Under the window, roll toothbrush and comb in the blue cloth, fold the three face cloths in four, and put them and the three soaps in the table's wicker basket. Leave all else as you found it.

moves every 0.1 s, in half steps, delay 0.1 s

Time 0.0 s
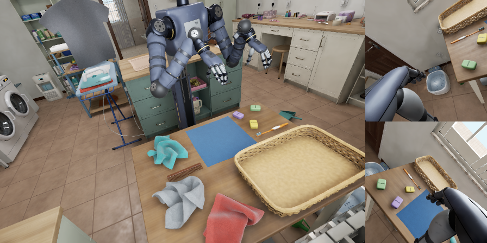C536 R528591451500600500564500423096t515488623i521606624m504606625r487607622l472604602e454596454 L592600498500600500436500577096t515512623i521394624m504394625r487393622l472396602e573613567

hold
B500500495
B500500482
R498500500 B500500464
L496500498 B500500448
R494500498 B500500438
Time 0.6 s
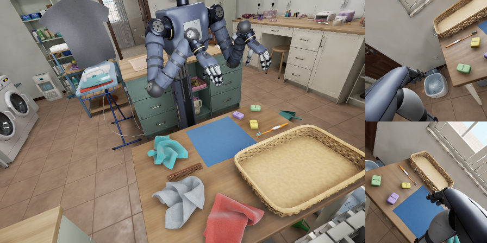C536 R517591448500600500557500418096t515488623i521606624m504606625r487607622l472604602e444596458 L586600489500600500443500582096t515512623i521394624m504394625r487393622l472396602e573613559

L496498498 B500500433
B500500435
B500500442
B500500454
B500500469
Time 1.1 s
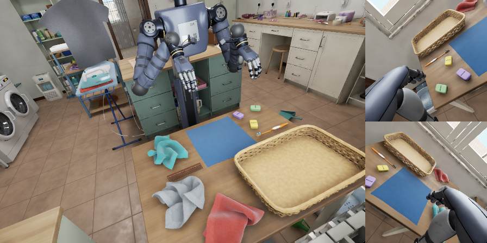C536 R491591445500600500537500407096t515488623i521606624m504606625r487607622l472604602e422596470 L566599469500600500463500593096t515512623i521394624m504394625r487393622l472396602e570613540

R502500500 B500500486
R504500500 L504500502
hold
hold
hold
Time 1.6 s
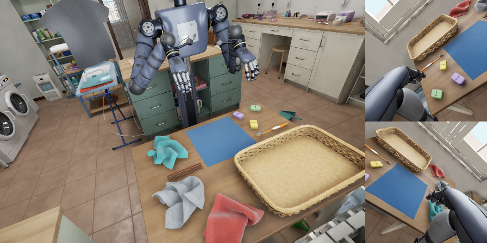C536 R488591445500600500535500406096t515488623i521606624m504606625r487607622l472604602e420596472 L565599467500600500465500594096t515512623i521394624m504394625r487393622l472396602e570613538

hold
B500500499
B500500492
B500500479
R498500500 B500500464
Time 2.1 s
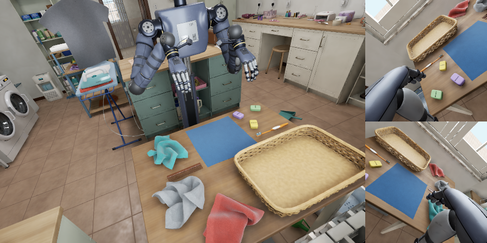C536 R486591445500600500532500405096t515488623i521606624m504606625r487607622l472604602e417596474 L562599465500600500468500595096t515512623i521394624m504394625r487393622l472396602e569613536

B500500450
R494500500 L494498498 B500500440
B500500432
B500500428
B500500426
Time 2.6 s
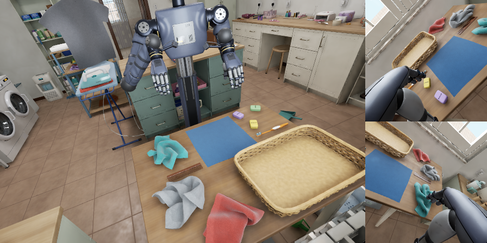C536 R459591448500600500510500401096t515488623i521606624m504606625r487607622l472604602e399596492 L538599451500600500490500599096t515512623i521394624m504394625r487393622l472396602e561613519

B500500428
B500500433
B500500442
B500500453
B500500466
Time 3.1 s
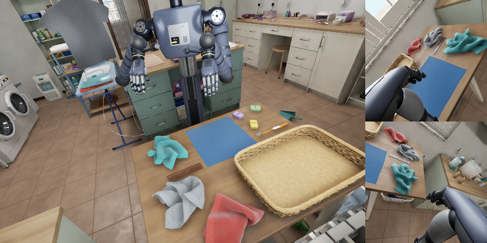C536 R433591459500600500487500401096t515488623i521606624m504606625r487607622l472604602e385596515 L511599443500600500513500599096t515512623i521394624m504394625r487393622l472396602e549613503

L504500500 B500500481
R504500498 B503500494
L504502500 B512500501
B526500502
B540500501
